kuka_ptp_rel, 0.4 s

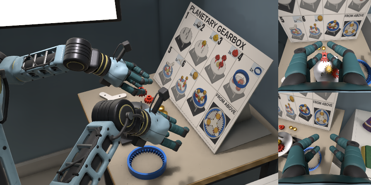R joints -12 38 -19 131 9 -59 120, 461 -193 146, 73 16 -67, 21 -98 0, 26, tips 19 -21 131, 19 21 131, -19 21 131, -19 -21 131. L joints 4 9 -42 114 -20 -70 126, 490 27 149, 77 -11 -63, -16 -99 -1, 10, tips 19 13 131, 19 -13 131, -19 -14 131, -19 14 131. Torso joints 768. Base. Camera 116 -762 763, 33 73 -59, 89 -46 -7

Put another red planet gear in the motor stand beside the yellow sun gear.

R: GRIP(26.1)
L: PTP_REL {A1 -0.18, A2 -1.19, A3 -0.83, A4 -1.05, A5 -1.76, A6 -0.30, A7 0.79}
L: GRIP(10.7)
